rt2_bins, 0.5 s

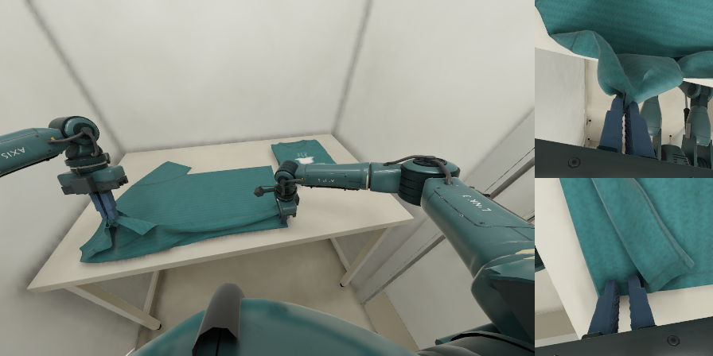R 486 -145 17, 0 1 -100, 100 0 0, 12. L 470 328 178, -36 1 -93, -1 -100 0, 5. Base. Head -11 41. Camera 112 -16 549, 74 -14 -65, -19 -98 0

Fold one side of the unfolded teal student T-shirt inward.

0 128 128 128 128 128 128 227 167 132 111 129 125 128 240 128 128 128 128 128
